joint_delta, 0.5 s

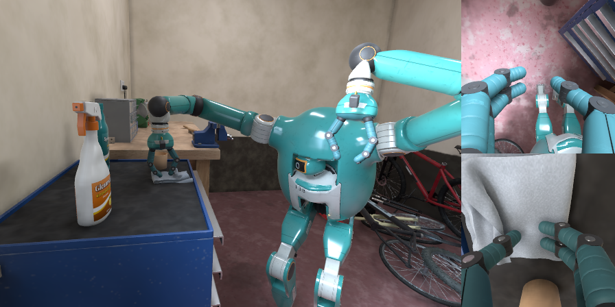R joints 105 106 -71 100 106 -90 56, 466 -457 18, -4 2 -100, 81 -59 -4, 23, tips 0 -30 145, 12 9 145, -12 10 145. L joints 140 73 -67 117 -69 101 -13, 442 143 170, 21 -1 -98, -4 -100 0, 30, tips 0 24 145, 12 -23 147, -12 -23 147. Torso joints 317. Camera 1120 220 289, -84 -50 -20, -52 85 5

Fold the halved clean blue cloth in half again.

R498499498499501501499522t500478500i500504501m500503501 L500499500499500500500499t500500501i500500500m500500500
